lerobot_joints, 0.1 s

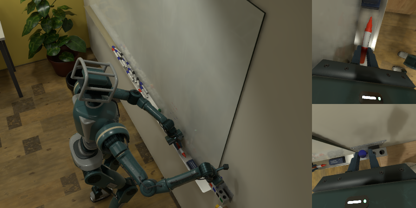R joints 31 68 0 75 69 -81 -14, 507 -606 1000, 56 0 -83, 0 -100 0, 27. L joints 66 -12 -90 56 -123 59 -19, 500 -192 790, 28 -31 -91, -96 -1 -29, 18. Torso joints 375. Base. Camera -232 -1250 2519, 32 62 -72, 90 -44 2
{"right_j1.pos": 30.7, "right_j2.pos": 67.8, "right_j3.pos": 0.0, "right_j4.pos": 75.1, "right_j5.pos": 69.2, "right_j6.pos": -81.3, "right_j7.pos": -14.1, "right_grip.pos": 24, "left_j1.pos": 66.5, "left_j2.pos": -12.2, "left_j3.pos": -90.0, "left_j4.pos": 56.2, "left_j5.pos": -122.6, "left_j6.pos": 59.1, "left_j7.pos": -18.6, "left_grip.pos": 16, "t1.pos": 374.8, "forward.pos": 0.0, "left.pos": 0.0, "turn_left.pos": 0.0}

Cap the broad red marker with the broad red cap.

{"right_j1.pos": 29.3, "right_j2.pos": 68.8, "right_j3.pos": 1.3, "right_j4.pos": 76.5, "right_j5.pos": 69.9, "right_j6.pos": -81.8, "right_j7.pos": -13.5, "right_grip.pos": 34, "left_j1.pos": 68.4, "left_j2.pos": -5.4, "left_j3.pos": -89.1, "left_j4.pos": 68.2, "left_j5.pos": -122.9, "left_j6.pos": 62.2, "left_j7.pos": -14.3, "left_grip.pos": 0, "t1.pos": 374.9, "forward.pos": 0.0, "left.pos": 0.0, "turn_left.pos": 0.0}
